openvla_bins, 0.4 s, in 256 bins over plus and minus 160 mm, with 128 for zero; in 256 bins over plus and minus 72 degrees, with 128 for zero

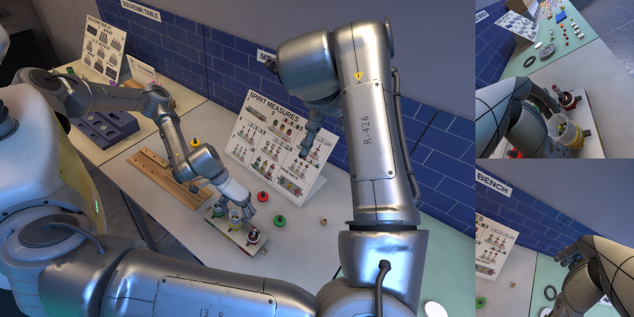R 181 -38 584, -1 70 72, 87 -35 35, 104, tips 9 -10 133, 25 112 135, 7 113 135, -11 113 131. L -7 185 931, -2 70 72, -92 -29 26, 51, tips 13 -17 134, 26 -84 135, 7 -85 135, -11 -43 71. Base. Camera 892, 1 -70 -72

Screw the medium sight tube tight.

129 129 127 128 128 128 255 128 128 128 128 128 128 128 128 128 128 128 128 129 128 128 129 90 89 126 128 128 128 128 128 128 128 128 128 128 128 128 128 128 128
